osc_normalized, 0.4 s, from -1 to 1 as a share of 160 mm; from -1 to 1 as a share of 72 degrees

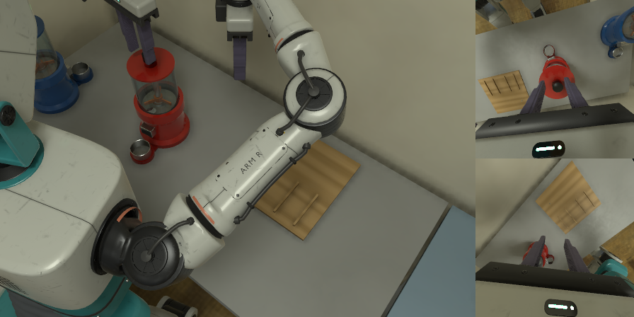R 510 -179 338, 0 0 -100, -93 -37 0, 50. L 494 56 309, 1 0 -100, 37 93 0, 50. Base. Camera -126 -434 996, 52 21 -83, 37 -93 0

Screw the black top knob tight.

[0.000, 0.000, 0.000, 0.000, 0.000, 0.000, 0.22, -0.536, 0.023, 0.128, 0.000, 0.000, 0.000, 0.22, 0.000, 0.000, 0.000]
